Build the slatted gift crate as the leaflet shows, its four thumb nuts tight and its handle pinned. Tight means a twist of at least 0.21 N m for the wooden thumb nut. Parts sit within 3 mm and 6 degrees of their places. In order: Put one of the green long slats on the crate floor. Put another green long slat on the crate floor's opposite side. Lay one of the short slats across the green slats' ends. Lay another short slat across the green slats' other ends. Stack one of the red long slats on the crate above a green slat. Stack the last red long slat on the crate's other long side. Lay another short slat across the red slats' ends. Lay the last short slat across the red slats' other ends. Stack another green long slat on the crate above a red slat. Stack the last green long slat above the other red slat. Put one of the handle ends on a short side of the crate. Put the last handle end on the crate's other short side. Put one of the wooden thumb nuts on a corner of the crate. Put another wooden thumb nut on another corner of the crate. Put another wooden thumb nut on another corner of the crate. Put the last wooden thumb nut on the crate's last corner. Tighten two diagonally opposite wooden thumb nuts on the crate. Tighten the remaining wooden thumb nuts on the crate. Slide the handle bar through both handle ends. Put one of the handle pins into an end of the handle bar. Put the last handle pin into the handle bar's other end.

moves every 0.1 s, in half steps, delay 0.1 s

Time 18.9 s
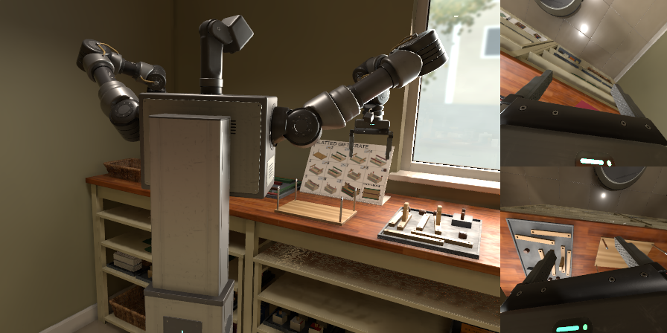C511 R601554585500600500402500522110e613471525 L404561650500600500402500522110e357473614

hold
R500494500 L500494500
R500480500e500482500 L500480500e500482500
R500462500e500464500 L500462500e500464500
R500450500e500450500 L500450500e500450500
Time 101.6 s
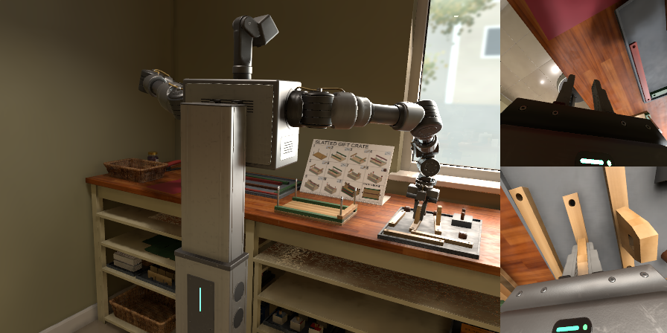C511 R667620623494600504585507448014e641518576 L440578721500600500597500525033e387493697

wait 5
R499500502500500500517
hold
R498500499
hold
hold
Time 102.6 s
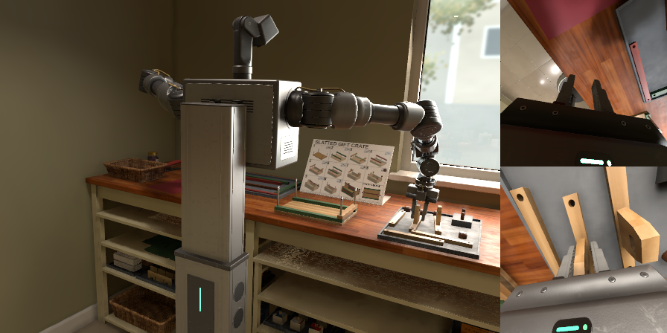C511 R667621623494600504585507448031e641518576 L440578721500600500597500525033e387493697

hold
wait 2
R500480500
R501460503
R499428504
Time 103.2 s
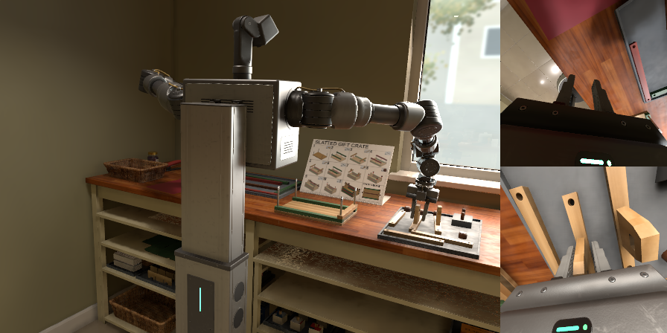C511 R667620623494600504585507448031e641518576 L440578721500600500597500525033e387493697

R495406508498500499500
R485400519
R473418530497500498500
R466454538496502495500e492466523
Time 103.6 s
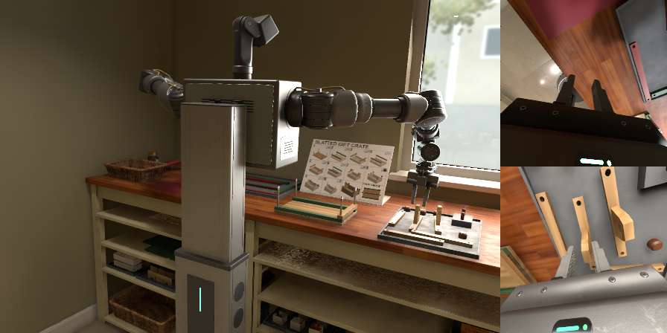C511 R666604624495600504585507447031e642508573 L440578721500600500597500525033e387493697

R466494542496502495500
R465526546496502495500
R465544551495502497500
R468564546498502496500
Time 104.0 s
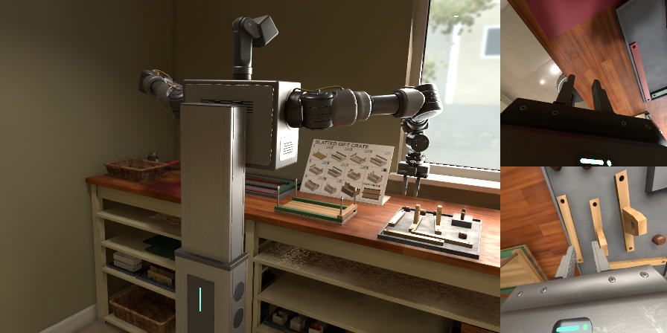C511 R659600632498600502584503446031e640505579 L440578721500600500597500525033e387493697

R474576536499502497500
R484566518
R494544506
R498522499500500500500
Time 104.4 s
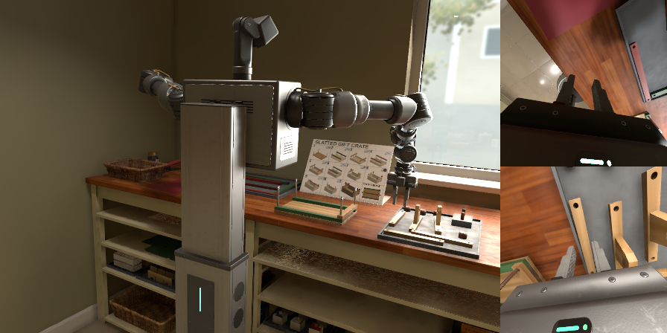C511 R654613640500600500584500445031e637513588 L440578721500600500597500525033e387493697

hold
hold
hold
R501514498
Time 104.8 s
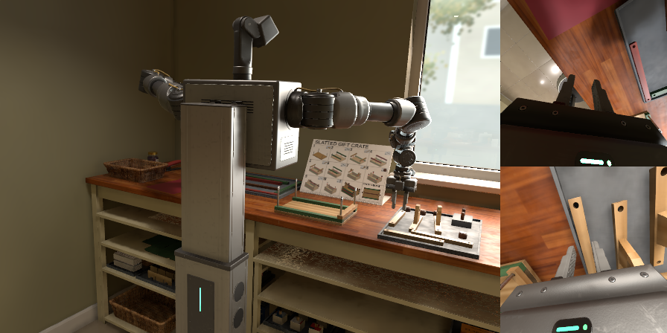C511 R654616639500600500584500445031e637515589 L440578721500600500597500525033e387493697

R502528497
R502536494
R502530497
R501520498
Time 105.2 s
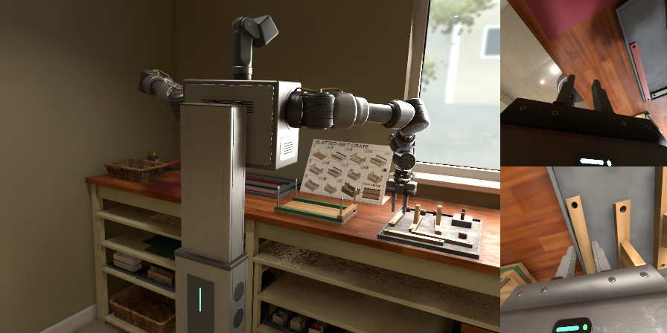C511 R654619639500600500584500445031e637518590 L440578721500600500597500525033e387493697

R501512498
R508504495
R515500491
R520498487
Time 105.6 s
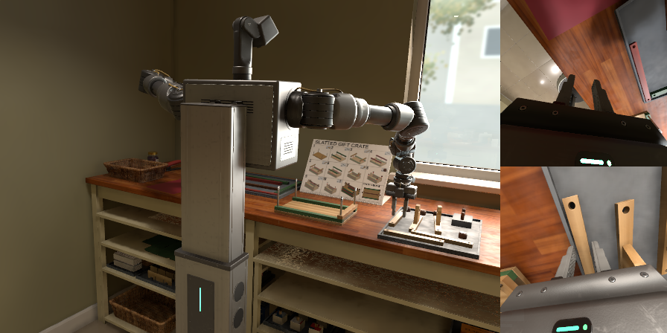C511 R655623639500600500584500445031e636520590 L440578721500600500597500525033e387493697

R519502486
R511508490
R502514497
R500512500
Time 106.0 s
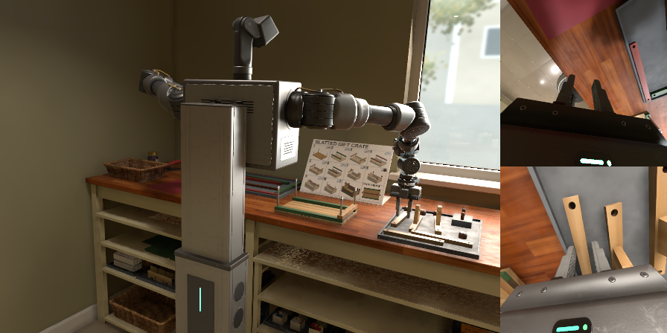C511 R658623636500600500584500445031e637520589 L440578721500600500597500525033e387493697

hold
hold
R500500500500500500469
hold
hold
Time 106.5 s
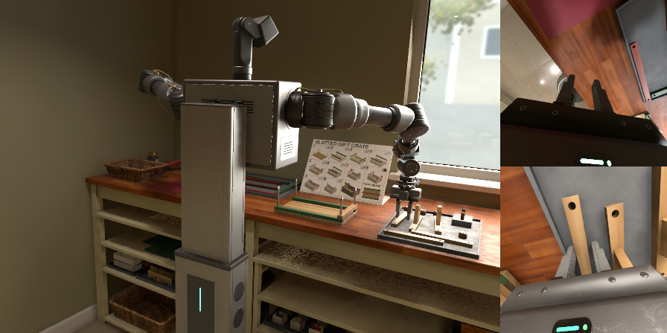C511 R658625636500600500584500445031e636521589 L440578721500600500597500525033e387493697

hold
hold
hold
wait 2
R499480497
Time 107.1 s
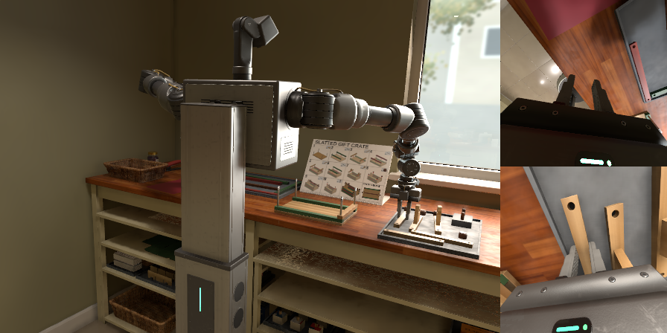C511 R658625636500600500584500445021e636521589 L440578721500600500597500525033e387493697

R495456497
R481422504
R461402513
R439402525e499432497
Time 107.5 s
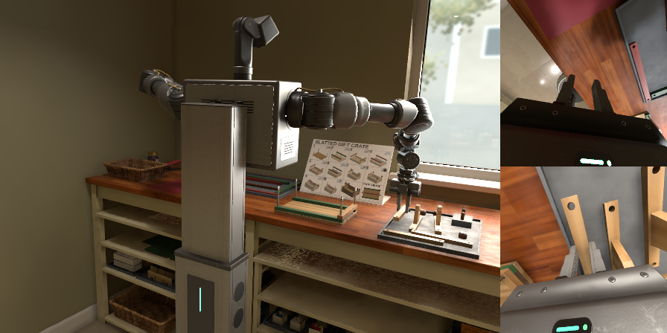C511 R656615637500600500584500445021e638516586 L440578721500600500597500525033e387493697

R420416531
R406436539
R399450542
R393462543500498500500
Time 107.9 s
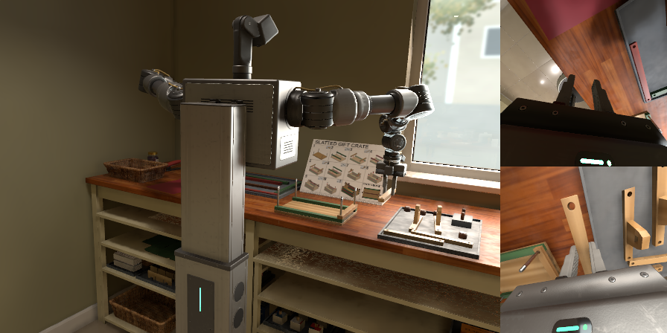C511 R640600643500600500584500445021e638505587 L440578721500600500597500525033e387493697

R392468545500496500500
R389474542
R390478541
R391484539e465488561
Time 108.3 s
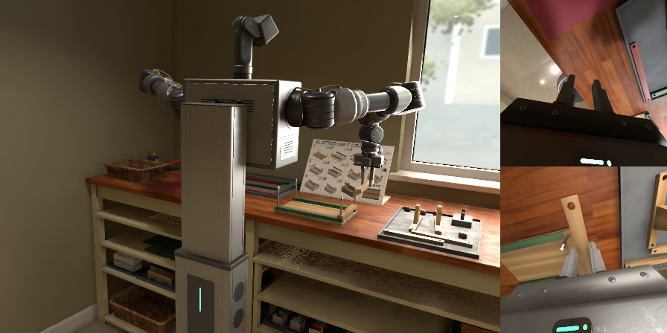C511 R620594651501600500585500447021e634502595 L440578721500600500597500525033e387493697

R393490540e453472569
R391490539e451474568
R393490536e446484568
R390486538e445492567
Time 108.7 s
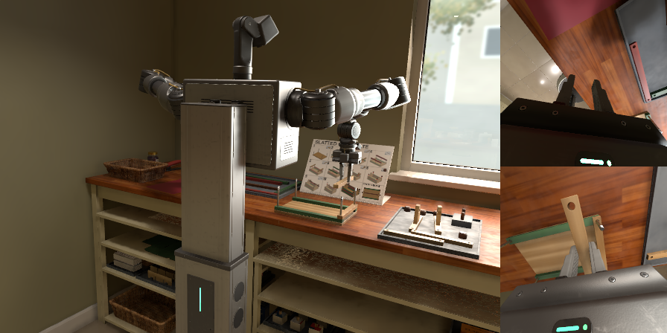C511 R599591659501600500585500447021e625498608 L440578721500600500597500525033e387493697

R387488539e439496568
R387490541e431498570
R387492541e422488569
R390494538e414480566
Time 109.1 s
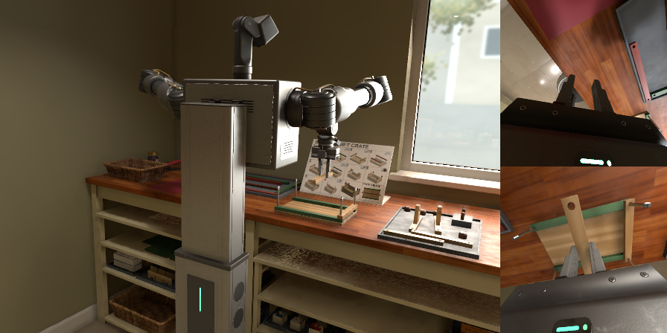C511 R577589667500600500585500447021e614497621 L440578721500600500597500525033e387493697

R391492536e417484558
R392496537e414496556
R393502540
R411518535
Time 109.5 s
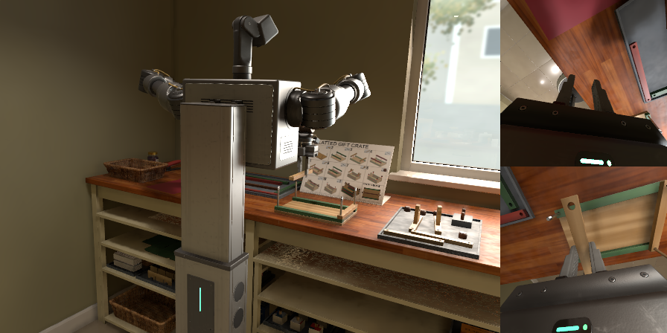C511 R556588674500600500585500447021e597494633 L440578721500600500597500525033e387493697

R433532526
R464532515
R485524505
R500514500
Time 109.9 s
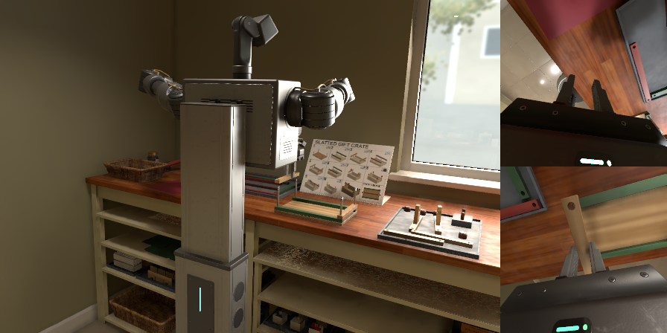C511 R544594679500600500585500447021e585499640 L439578721500600500597500525033e387493697

R504510498
hold
R500502500
hold
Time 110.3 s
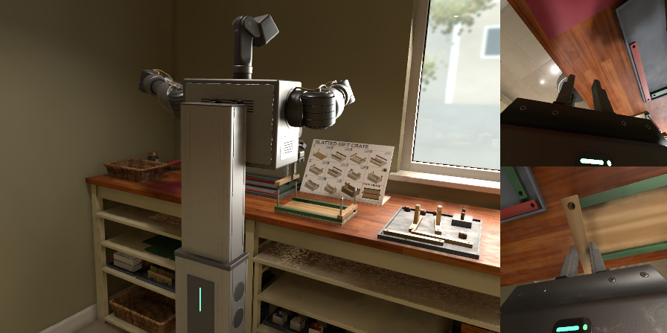C511 R544595679500600500585500447021e584501640 L440578721500600500597500525033e387493697

hold
hold
hold
hold
hold
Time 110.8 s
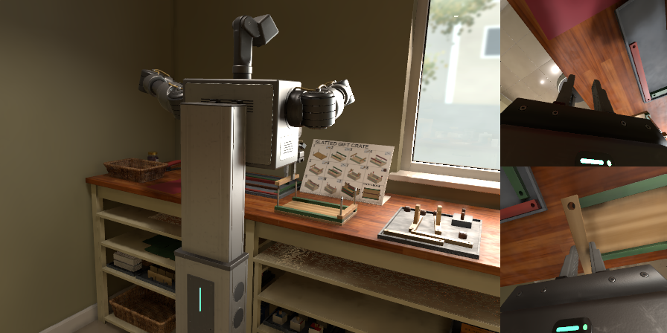C511 R544595679500600500585500447021e584501641 L440578721500600500597500525033e387493697

R501498498
hold
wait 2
R501512498
R502524497
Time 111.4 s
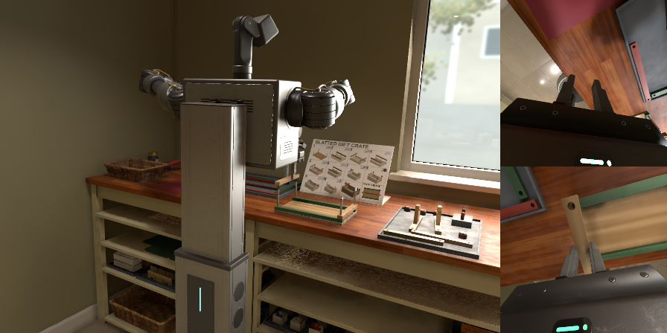C511 R544595679500600500585500447021e585500640 L440578721500600500597500525033e387493697

R502522497
hold
hold
hold
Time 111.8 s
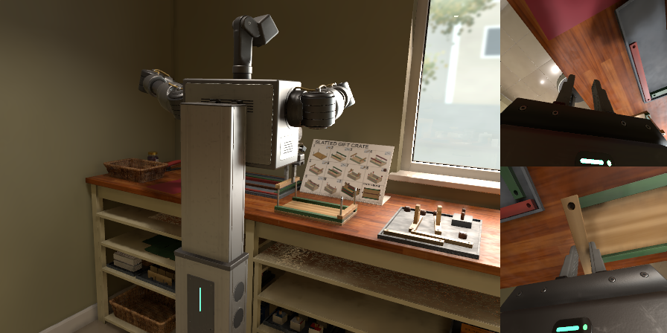C511 R544599678500600500585500447021e585503641 L440578721500600500597500525033e387493697

R501542498
R503584499
R501604498
R501588498
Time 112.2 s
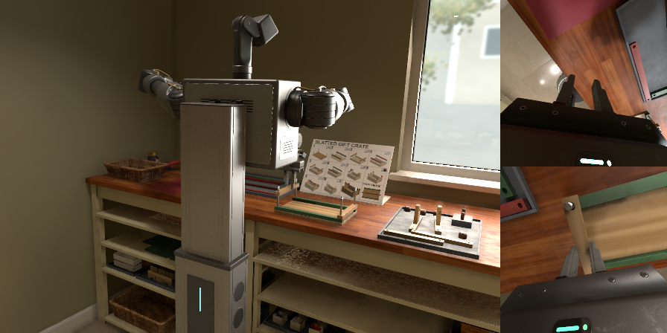C511 R545609678500600500585500447021e584508641 L440578721500600500597500525033e387493697

R499562497
R499536497
R501516498
hold
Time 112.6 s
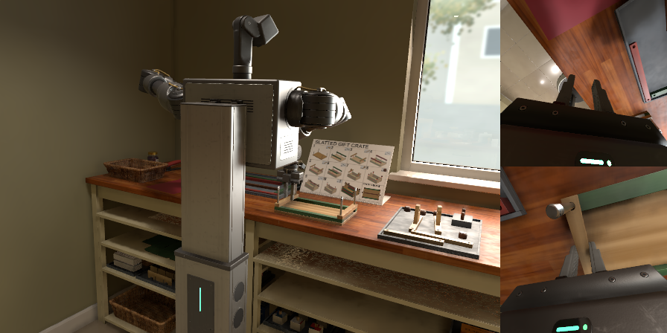C511 R544619678500600500585500447021e582518642 L440578721500600500597500525033e387493697

hold
hold
R501504498499500502514
R503500499499500502512
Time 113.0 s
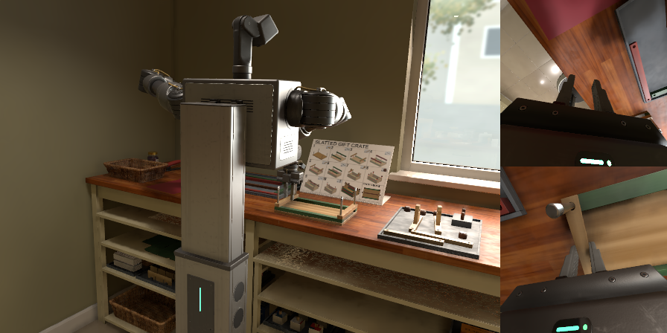C511 R544619678500600501585500447021e582518642 L440578721500600500597500525033e387493697

R503498499
hold
hold
hold
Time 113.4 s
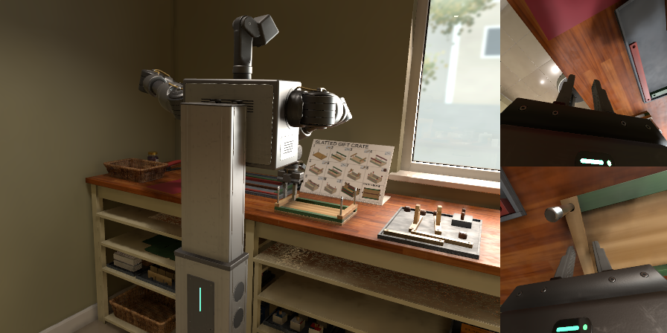C511 R545619678500600500585500447033e583518642 L440578721500600500597500525033e387493697

hold
hold
R500480500 L517510506500492500503
R502458497e506460502 L536524514500484500500
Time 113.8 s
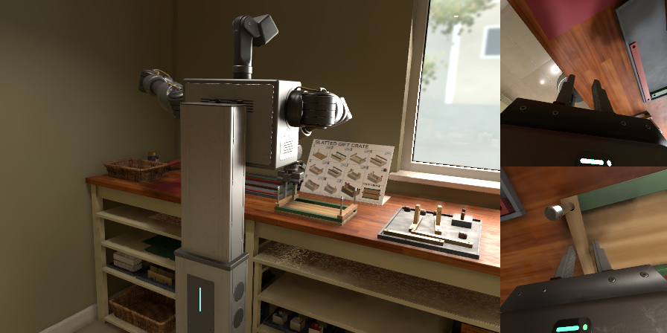C511 R545619678500600500585500447033e583518642 L440578721500600500597500525033e387493697

R518440483500506500500e528446490 L565544525500472500500
R542436465500510500500e551446476 L584560533500462500495
R568440446500516500500e582456458 L599566538500458500500
R586446434500518500500e598458444 L605564540500456500500
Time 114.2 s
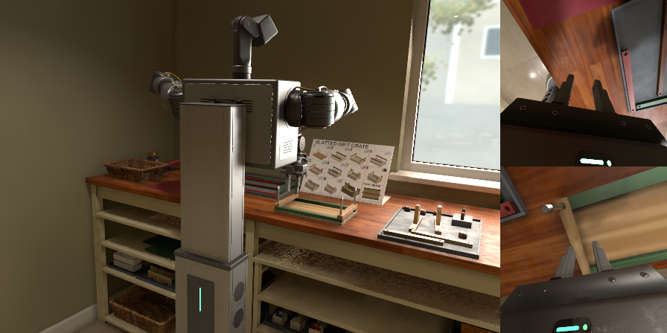C511 R549608674500600500582500443033e588510640 L452587726500600499590500544032e398494703

R596454426498522499500 L604562539503456499500
R596454426497522501500 L599562538503456499500
R596464426497522501500 L596570536501456498500
R595468428500522500500 L595570538501456498500
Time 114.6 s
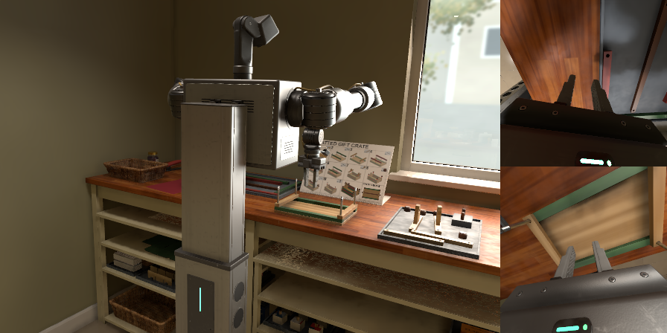C511 R567598660500600500573500432033e607502628 L472600734499600500573501568031e420501711

R598472430500522500500e582474410 L590566534501460498500
R601476429498522499500e574476408 L576558530503466499500
R600474427497522501500e569476402 L546548521503478499500
R596472422497522501500 L517534511
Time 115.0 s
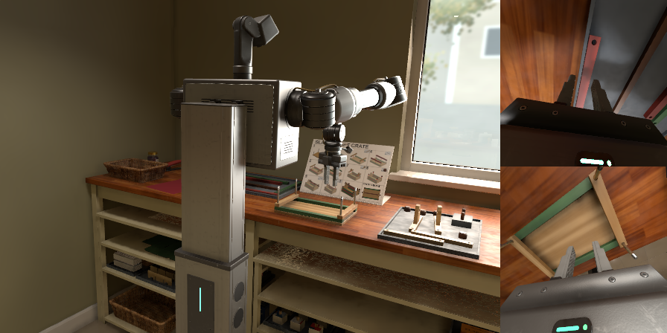C511 R586593647500600500563500422033e623497611 L488612740500600500554500584031e439512713

R593470422500522500500 L499516504
R596472422500522500500
R598474426500522500500
R601474429498522499500
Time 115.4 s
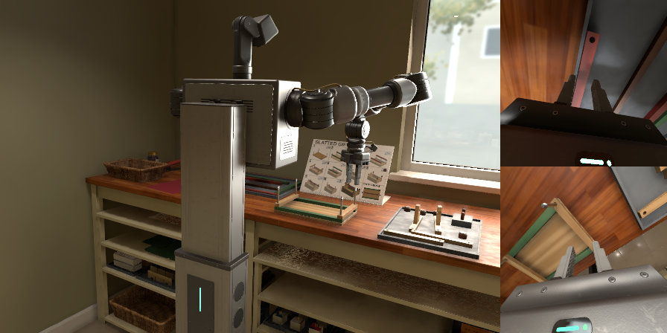C511 R605588632500600500550501414033e636495588 L488616741500600500552500585031e443516713

R598470430498522499500e524490394
R595468428498522499500e519488390
R590468427500522500500
R585474431500522500500
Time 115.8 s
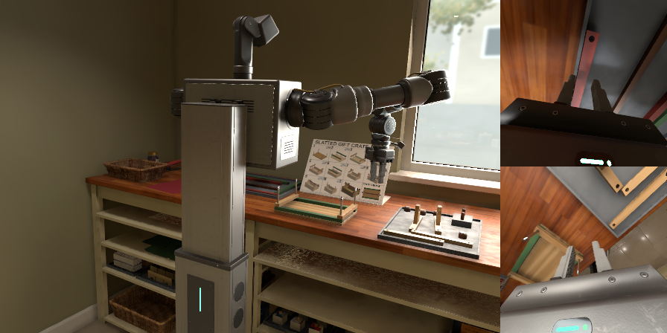C511 R624582618500600500537500407033e641493566 L489615741500600500552500585031e443516713

R569482445498518499500
R548490462498512499500e499496457
R525494480e498492477
Re498492492
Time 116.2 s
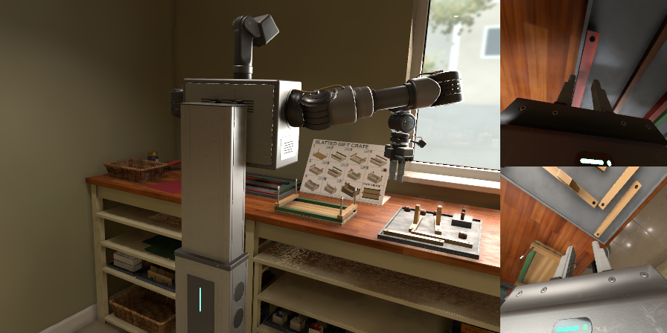C511 R636579608499600500527500404033e642494551 L489615741500600501552499585031e443516713

hold
R499500502
hold
hold
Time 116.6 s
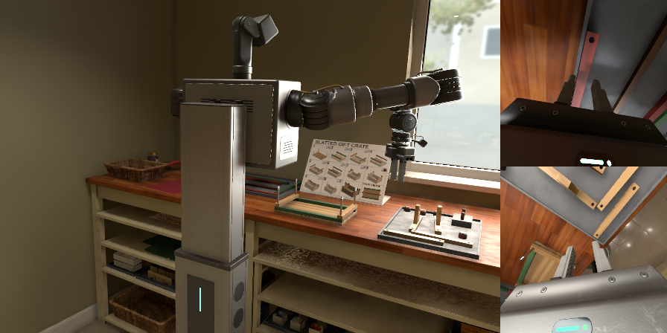C511 R637578608500600500527500404033e642493550 L488615741500600501552499585031e443516713

hold
L498500499
R499500502
L498500499
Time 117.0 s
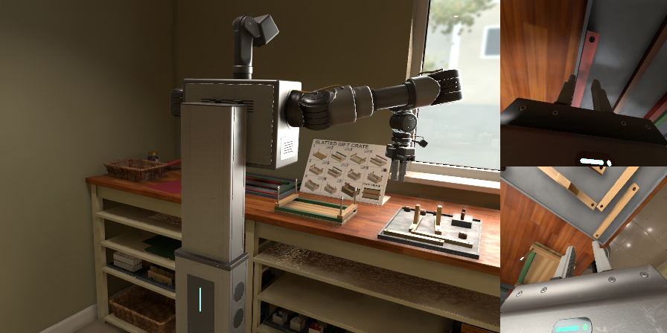C511 R637578608500600500527500404033e642493550 L488615741500600501552500585031e443516713

hold
hold
L494508501
L487516501
L484524502
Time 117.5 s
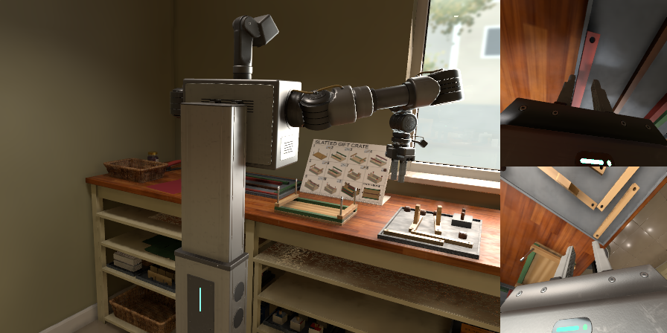C511 R637579608500600500527500404033e642493550 L488616741500600501552500585031e443516713

L488526504
L493526503
L497522501
L501514498
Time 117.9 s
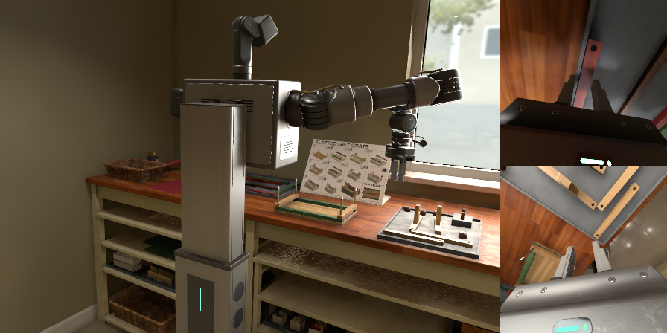C511 R637579608500600500527500404033e642493550 L486621742500600500552500585031e442519712

L502508501
L505504508500504500500
L509502515500508500500
L513502520500510500500
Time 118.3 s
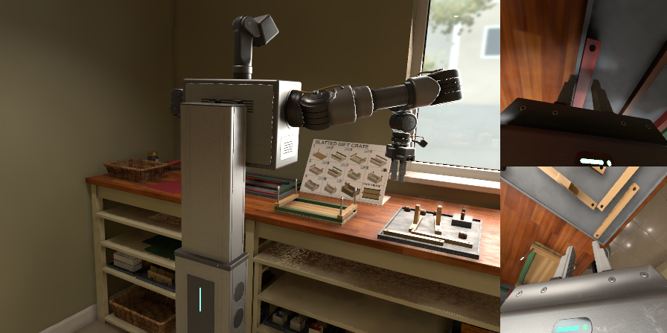C511 R637579608500600500527500404033e642493550 L486623742500600500554500584031e443521712

L514500519500510500500
L510506511
L502512504
L497512501
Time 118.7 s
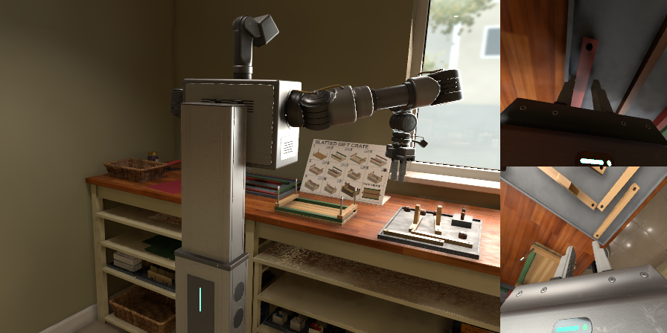C511 R637579608500600500527500404033e642493550 L489624745500600500558500581031e447522712

L497504501500500500500
hold
L501500498500500500469
L500500500
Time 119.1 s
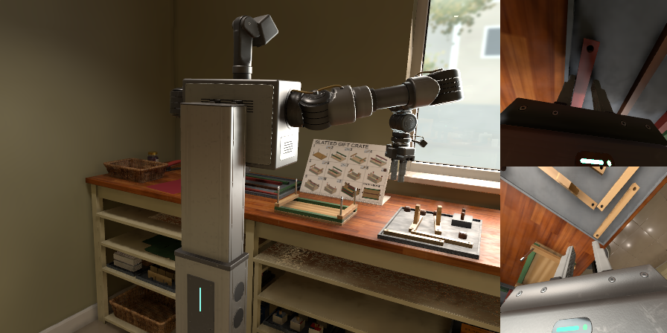C511 R637579608500600500527500404033e642493550 L488625745500600500558500581031e448523712

hold
hold
hold
hold
hold
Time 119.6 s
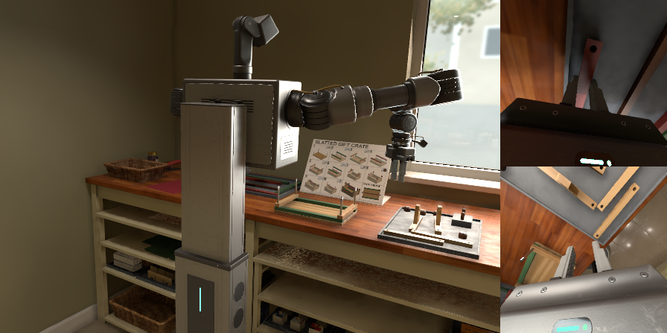C511 R637579608500600500527500404033e642493550 L488625745500600500558500581021e448523712

hold
L498478499
L497452501e490458505
L497414501e478436507
L494392498e472424506
L497376501
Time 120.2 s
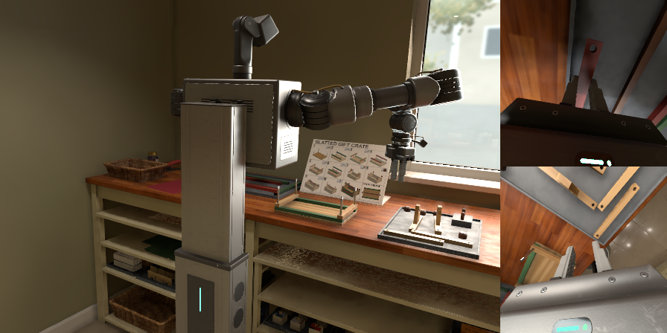C511 R637579608500600500527500404033e642493550 L488617746500600500558500581021e446516712

L502382501
L503406502
L503436502
L503468499
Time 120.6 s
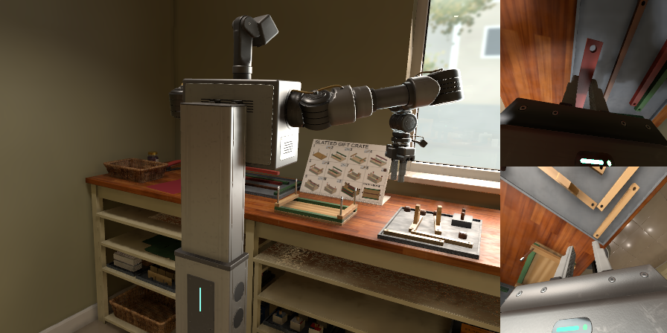C511 R637579608500600500527500404033e642493550 L488595746500600501558499581021e441502712

L500488500
hold
hold
hold
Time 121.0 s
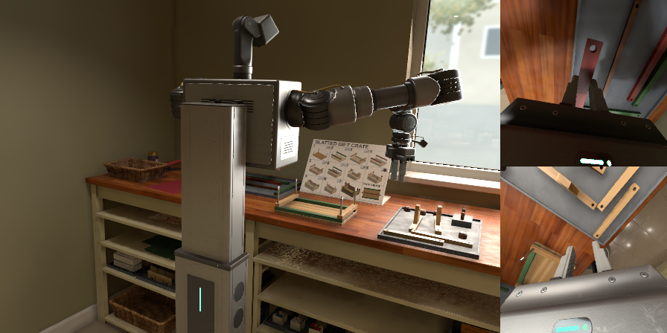C511 R637579608500600500527500404033e642493550 L488591746500600500558500581021e441500712

B500500498
B500500489
B500500476
R502500497 L504498498 B500500463
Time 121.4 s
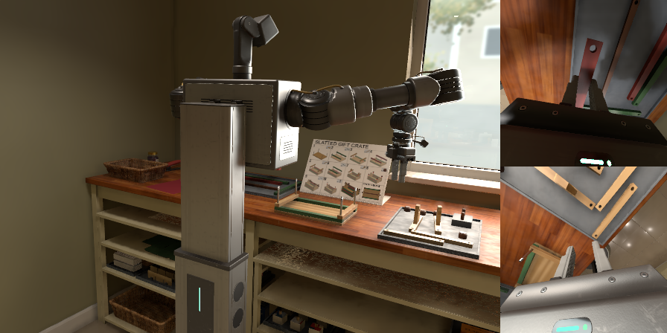C511 R637578607500600500526500403033e642493549 L489591746500600500559500581021e443500712

B500500452
R504502493 L506498497 B500500442
L504498497 B500500433
B500500427
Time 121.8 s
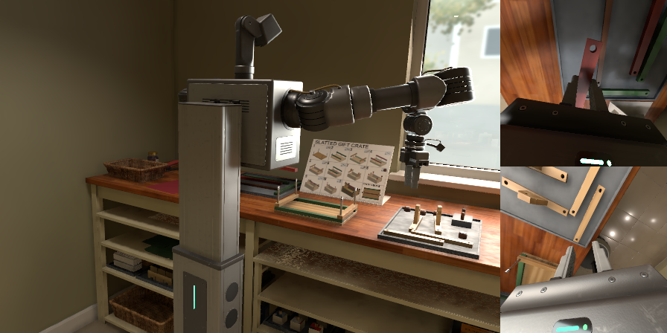C511 R641579582500600500511500401033e638493528 L517591743500600500571500571021e462500716

L501498498500502500500 B500500422
R499498497 B500500420
B500500420
R498500498 B500500422
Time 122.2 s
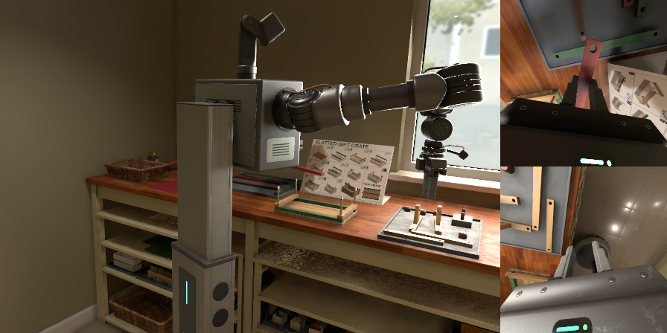C511 R640579546500600500488500401033e624493495 L555591731500600500585500552021e495500718

B500500425
B500500431
B500500439
L498500502 B500500448
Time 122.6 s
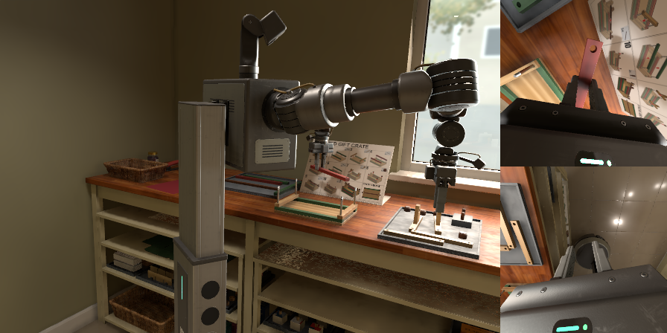C511 R631579514500600500468500405033e605493466 L587591712500600500594500533021e527500712

R500498504 B500500460
L498500504 B500500472
L496500504 B500500485
R501498506 L495500507498498500500
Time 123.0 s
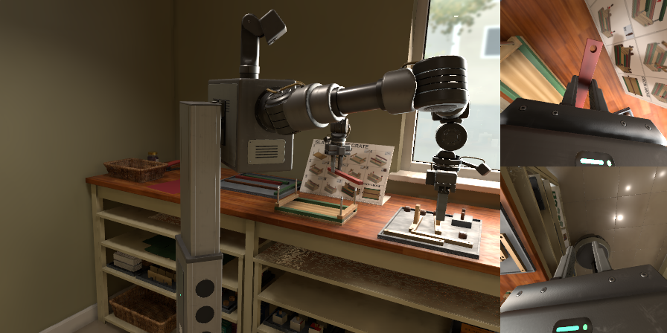C511 R624579499500600500458500409033e591493453 L602591700500600501597500523021e544500705

L497500505
hold
hold
hold
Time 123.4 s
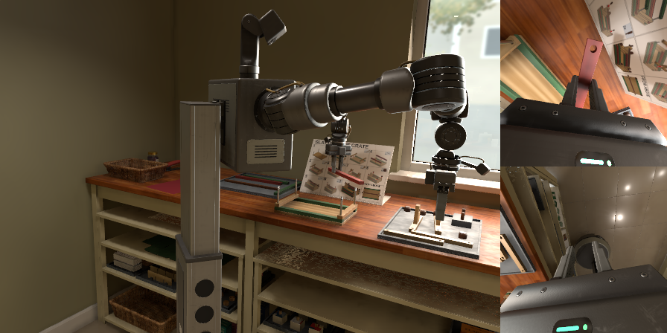C511 R624578499500600500457500410033e591493452 L602591701500600500597500524021e544500705

hold
hold
R498500500
hold
